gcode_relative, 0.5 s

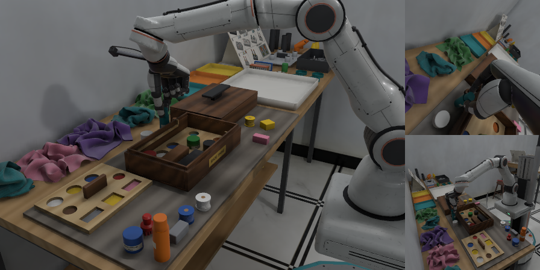R 715 -6 107, 0 0 -100, 18 -98 0, 11, tips 22 43 176, 22 90 178, 8 61 105, -14 57 94, -30 55 85. Camera 150 904 536, 38 -81 -44, -90 -43 1

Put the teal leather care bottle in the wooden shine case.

G91 G1 X0.0 Y0.0 Z0.0 A0.0 B0.0 C0.0 S0.0
M100 (thumb) 0.3 8.6 -2.1
M100 (index) 1.3 -8.9 -3.0
M100 (middle) 0.2 -0.1 -4.2
M100 (ring) 0.4 -0.1 -4.3
M100 (little) 0.2 0.5 -3.5
